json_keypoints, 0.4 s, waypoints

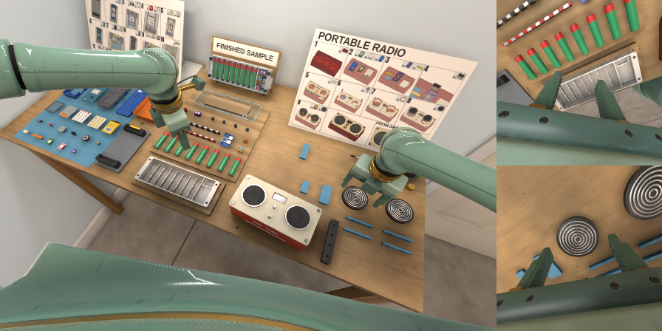R 436 -246 46, 1 0 -100, -49 -87 0, 84. L 468 256 140, 1 0 -100, -79 -62 -1, 50. Base. Camera 109 12 638, 52 9 -85, 17 -99 0
{"right": {"points": [434.4, -245.5, 166.1, 461.5, -200.6, 46.3, 410.5, -291.1, 45.9]}, "left": {"points": [466.9, 255.2, 259.6, 440.3, 233.9, 139.3, 495.7, 277.6, 140.0]}, "base": [0.0, 0.0, 0.000]}

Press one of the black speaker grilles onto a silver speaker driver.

{"right": {"points": [438.6, -243.8, 136.0, 465.0, -199.3, 15.9, 413.2, -289.3, 16.1]}}
